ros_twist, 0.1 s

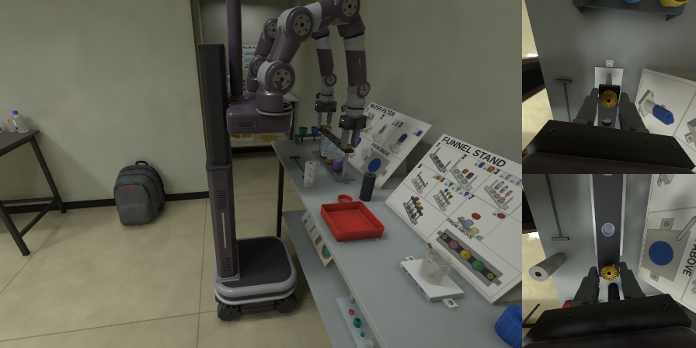R 386 -140 161, 0 0 -100, 98 18 0, 38. L 383 142 160, 0 0 -100, 99 -10 0, 38. Base. Camera -114 -1056 533, 13 88 -46, 99 -14 0

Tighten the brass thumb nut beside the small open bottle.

right_twist: {linear: {x: 0.002, y: 0.007, z: 0.006}, angular: {x: 0.00, y: 0.00, z: 2.10}}
right_gripper: {position: 0.038}
left_twist: {linear: {x: 0.000, y: 0.000, z: 0.000}, angular: {x: 0.01, y: -0.01, z: 2.11}}
left_gripper: {position: 0.038}
cmd_vel: {linear: {x: 0.000, y: 0.000}, angular: {z: 0.00}}
